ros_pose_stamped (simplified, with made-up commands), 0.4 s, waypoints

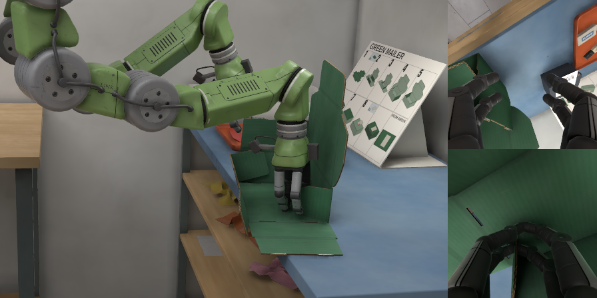R 570 -57 18, 10 -1 -100, 55 83 4, 0, tips 18 -2 145, 18 7 145, -18 -5 141, -18 -18 143. L 539 214 141, 43 7 -90, 44 85 28, 70, tips 19 43 147, 18 -43 146, -18 -41 147, -18 43 146. Base. Camera 94 -1412 531, 22 94 -27, 97 -22 5
right_pose: {position: {x: 0.5704, y: -0.0571, z: 0.0177}, orientation: {x: 0.288, y: 0.956, z: 0.007, w: 0.049}}
right_gripper: {position: 0.0000}
right_thumb: {thumb_x: 0.0181, thumb_y: -0.0017, thumb_z: 0.1446}
right_index: {index_x: 0.0184, index_y: 0.0070, index_z: 0.1452}
right_middle: {middle_x: -0.0184, middle_y: -0.0054, middle_z: 0.1408}
right_ring: {ring_x: -0.0184, ring_y: -0.0180, ring_z: 0.1426}
left_pose: {position: {x: 0.5395, y: 0.2143, z: 0.1411}, orientation: {x: 0.254, y: 0.941, z: 0.093, w: 0.205}}
left_gripper: {position: 0.0698}
left_thumb: {thumb_x: 0.0185, thumb_y: 0.0429, thumb_z: 0.1467}
left_index: {index_x: 0.0184, index_y: -0.0429, index_z: 0.1465}
left_middle: {middle_x: -0.0184, middle_y: -0.0415, middle_z: 0.1468}
left_ring: {ring_x: -0.0184, ring_y: 0.0427, ring_z: 0.1465}
base: {forward: 0.0000, left: 0.0000, turn_left: 0.000}

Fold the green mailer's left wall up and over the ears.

right_pose: {position: {x: 0.5652, y: -0.0595, z: 0.0015}, orientation: {x: 0.284, y: 0.958, z: 0.001, w: 0.046}}
right_thumb: {thumb_x: 0.0183, thumb_y: 0.0265, thumb_z: 0.1246}
right_index: {index_x: 0.0184, index_y: -0.0358, index_z: 0.1131}
right_middle: {middle_x: -0.0184, middle_y: -0.0335, middle_z: 0.1173}
right_ring: {ring_x: -0.0184, ring_y: 0.0157, ring_z: 0.1246}
left_pose: {position: {x: 0.5634, y: 0.1977, z: 0.1354}, orientation: {x: 0.181, y: 0.976, z: 0.003, w: 0.124}}
left_gripper: {position: 0.0689}
left_thumb: {thumb_x: 0.0185, thumb_y: 0.0423, thumb_z: 0.1466}
left_index: {index_x: 0.0184, index_y: -0.0424, index_z: 0.1463}
left_middle: {middle_x: -0.0184, middle_y: -0.0426, middle_z: 0.1468}
left_ring: {ring_x: -0.0184, ring_y: 0.0425, ring_z: 0.1464}
base: {forward: -0.0005, left: -0.0007, turn_left: 0.000}
